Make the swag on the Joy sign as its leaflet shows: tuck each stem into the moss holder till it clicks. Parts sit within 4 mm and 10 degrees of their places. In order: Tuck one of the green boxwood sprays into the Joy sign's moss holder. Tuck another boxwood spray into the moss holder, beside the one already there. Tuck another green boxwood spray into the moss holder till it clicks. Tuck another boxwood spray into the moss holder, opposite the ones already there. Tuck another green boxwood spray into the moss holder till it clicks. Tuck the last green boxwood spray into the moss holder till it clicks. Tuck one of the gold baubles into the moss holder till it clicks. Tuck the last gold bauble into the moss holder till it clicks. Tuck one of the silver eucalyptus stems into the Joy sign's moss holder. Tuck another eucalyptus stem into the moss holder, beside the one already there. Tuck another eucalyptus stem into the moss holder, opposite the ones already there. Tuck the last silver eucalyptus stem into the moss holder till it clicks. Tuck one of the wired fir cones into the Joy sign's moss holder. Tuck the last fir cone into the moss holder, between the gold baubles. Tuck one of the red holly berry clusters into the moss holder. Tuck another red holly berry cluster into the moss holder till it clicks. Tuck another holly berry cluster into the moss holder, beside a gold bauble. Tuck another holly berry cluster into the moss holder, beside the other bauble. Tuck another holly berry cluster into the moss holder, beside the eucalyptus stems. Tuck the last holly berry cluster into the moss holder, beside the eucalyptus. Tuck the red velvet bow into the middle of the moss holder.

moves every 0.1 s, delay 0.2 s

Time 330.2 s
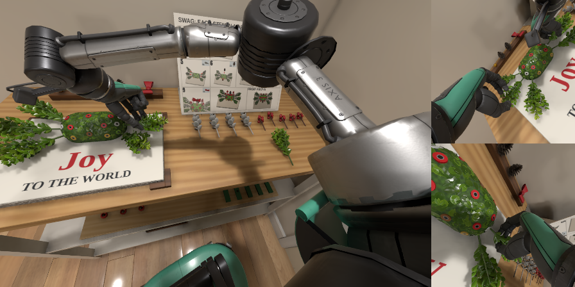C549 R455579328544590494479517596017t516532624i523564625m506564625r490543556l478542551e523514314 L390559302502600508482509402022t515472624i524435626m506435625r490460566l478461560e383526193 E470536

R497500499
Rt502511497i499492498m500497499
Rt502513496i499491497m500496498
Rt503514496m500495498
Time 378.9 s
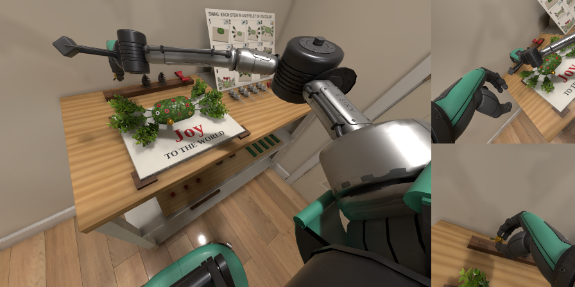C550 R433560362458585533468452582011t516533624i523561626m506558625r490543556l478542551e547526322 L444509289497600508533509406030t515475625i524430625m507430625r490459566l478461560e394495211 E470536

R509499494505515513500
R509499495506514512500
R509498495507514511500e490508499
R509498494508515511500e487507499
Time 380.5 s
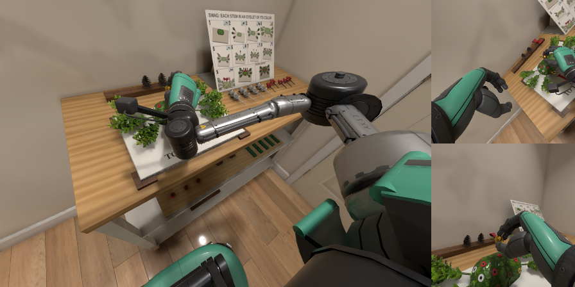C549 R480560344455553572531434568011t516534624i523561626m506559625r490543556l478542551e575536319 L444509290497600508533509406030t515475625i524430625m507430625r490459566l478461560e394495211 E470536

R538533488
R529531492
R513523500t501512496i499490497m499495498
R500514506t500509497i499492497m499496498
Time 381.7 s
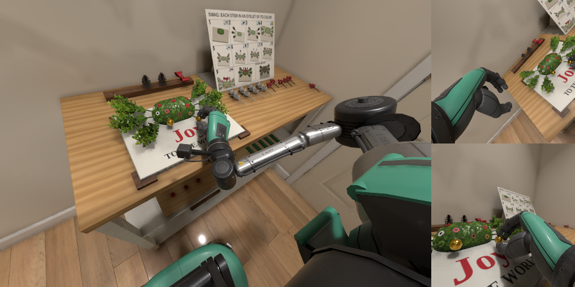C549 R498578340455553572530434568011t515533624i524560625m506559625r490543556l478542551e589541312 L444509289497600508533509406030t515475625i524430625m507430625r490459566l478461560e394495211 E470536

R495496500
R498499500501501500500
hold
hold
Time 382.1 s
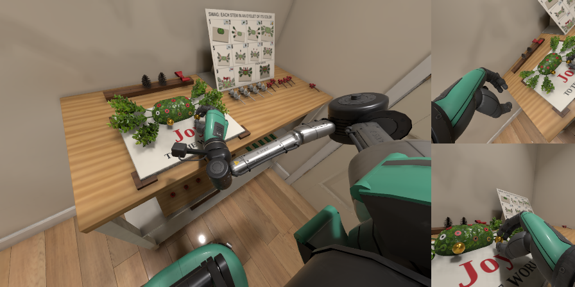C550 R497576340457552574533433566011t515533624i524560625m506559625r490543556l478542551e585541314 L444509289497600508533509406030t515475625i524430625m507430625r490459566l478461560e394495211 E470536

hold
hold
R499500501500500501500
R498500502501500501500
R498501502
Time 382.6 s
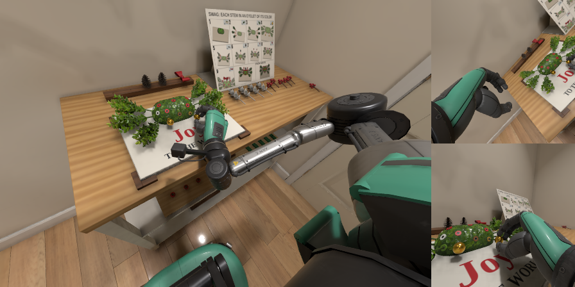C549 R497576340456551574533433566011t515533624i524560625m506559625r490543556l478542551e585541314 L444509289497600508533509406030t515475625i524430625m507430625r490459566l478461560e394495211 E470536

R498501503
R497501503
R497500502
R498500501t503510497i498492497m501498499
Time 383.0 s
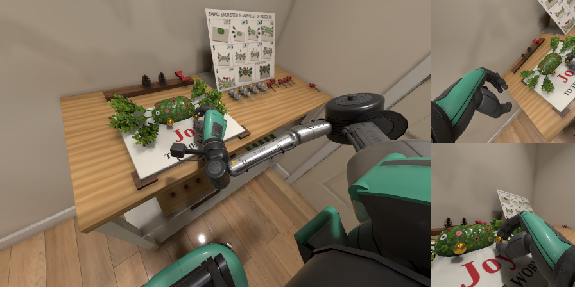C549 R496577342456550575533432565011t515533624i524560625m506558625r490543556l478542551e584542314 L444509289497600508533509406030t515475625i524430625m507430625r490459566l478461560e394495211 E470536

hold
hold
hold
hold
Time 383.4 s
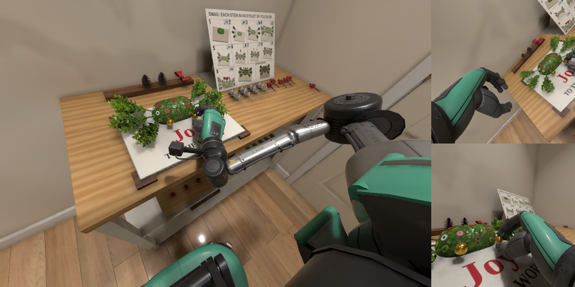C550 R495577342456550574533432565011t516533624i524560625m506558625r490543556l478542551e583542315 L444509289497600508533509406030t515475625i524430625m507430625r490459566l478461560e394495211 E470536

Rt500510497i499494498m499496498
Rt499500500i500501501m500499500l501499501
R498501503r500500501
R496502505i500500501
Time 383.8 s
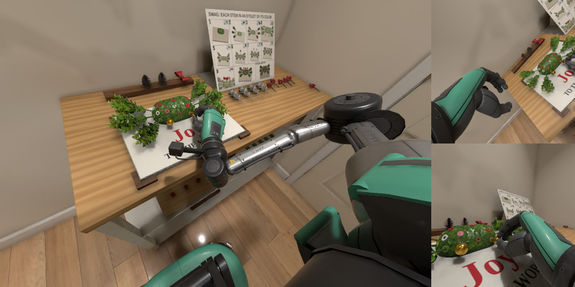C549 R495577342456550574533432565000t517541622i523555624m506556623r490543556l478542551e583542315 L444509289497600508533509406030t515475625i524430625m507430625r490459566l478461560e394495211 E470536

R495502505r500499501l500500501
R496502504t500500501m500499500
R496502505r500499501
R496503506r500500501l501499501
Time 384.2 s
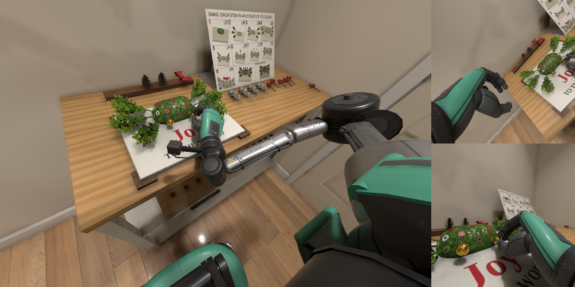C549 R494577343456550575534432565002t516540622i523556625m506556624r490542557l478541552e582542315 L444509289497600508533509406030t515475625i524430625m507430625r490459566l478461560e393495211 E470536

R496503506r500500502l501499502
Ri500499499
Rr500499502
Rl500500501
hold
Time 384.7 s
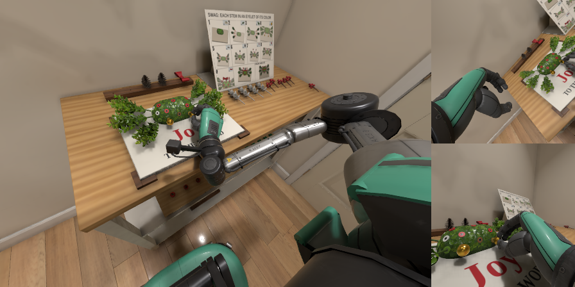C549 R493577343456550574533432565002t515540622i523556624m506557624r490541561l478540555e582542316 L444509289497600508533509406030t515475625i524430625m507430625r490459566l478461560e393495211 E470536

hold
R499502503500499500500
R501501501
R501501501500500500500
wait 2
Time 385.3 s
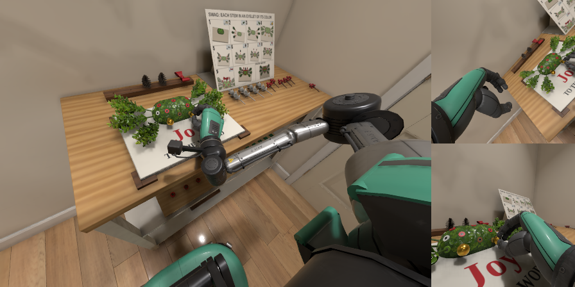C549 R494577343455550574533432566001t515540623i523556624m507557624r490541561l478540555e583542315 L444509289497600508533509406030t515475625i524430625m507430625r490459566l478461560e394495211 E470536

Rt500501500i500498500
Rm500498500
hold
Ri500498500
Rt500502499i500497499m499497499
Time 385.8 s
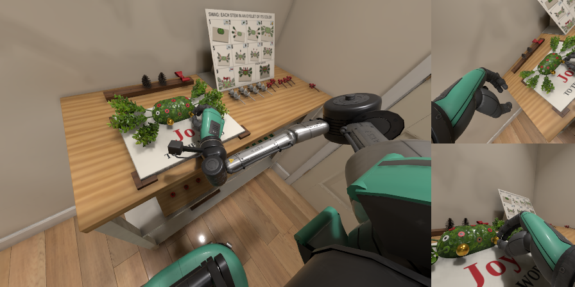C549 R494577343456550574533432566000t516540623i524555625m506555625r490541561l478540555e583542315 L444509289497600508533509406030t515475625i524430625m507430625r490459566l478461560e394495211 E470536

L499500499
L496499493
L493497484
L488497474
L483499466
L480500459
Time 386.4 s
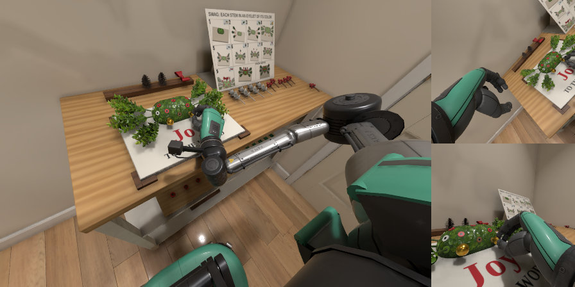C549 R494577343455550574533432566000t516540622i524555625m506554624r490541561l478540555e583542315 L441508283497600508533509406030t515475625i524430625m507430625r490459566l478461560e391497206 E470536

L478500455
L478500453e494519454
L478500453
L479500455
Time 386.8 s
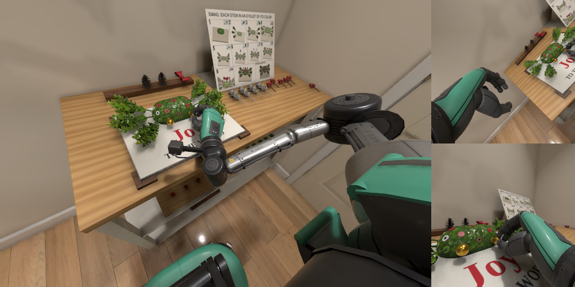C549 R494577343456550574533432566000t516540622i524555625m506554624r490541561l478540555e583542315 L432509262497600509533510406030t515475625i524430625m507430625r490459566l478461560e387505188 E470536

L481500459
L484500467
L488500475
L493500486
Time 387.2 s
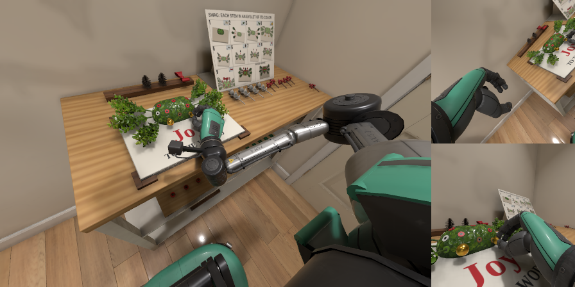C549 R494577343456550574533432566000t516540622i524555625m506554624r490541561l478540555e583542315 L425509246497600509533510406030t515475625i524430625m507430625r490459566l478461560e388515172 E470536

hold
hold
hold
hold
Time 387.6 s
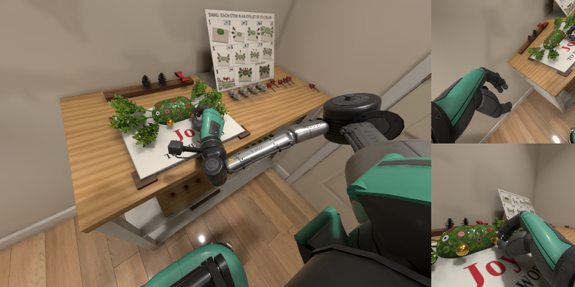C549 R494577343456550574533432566000t516540622i524555625m506554624r490541561l478540555e583542315 L424509244497600509533509406030t515475625i524430625m507430625r490459566l478461560e388517169 E470536

hold
L499500502
hold
hold
hold
